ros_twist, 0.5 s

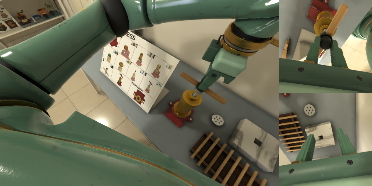R 505 -301 292, 0 0 -100, 93 -36 0, 46. L 383 -67 289, 0 0 -100, -99 12 0, 23. Base. Camera 131 28 548, 46 21 -86, 42 -91 0

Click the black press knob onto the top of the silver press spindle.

right_twist: {linear: {x: 0.000, y: 0.000, z: 0.000}, angular: {x: 0.00, y: 0.00, z: 0.00}}
right_gripper: {position: 0.046}
left_twist: {linear: {x: 0.000, y: 0.000, z: 0.000}, angular: {x: 0.00, y: 0.00, z: 0.00}}
left_gripper: {position: 0.040}
cmd_vel: {linear: {x: 0.000, y: 0.000}, angular: {z: 0.000}}
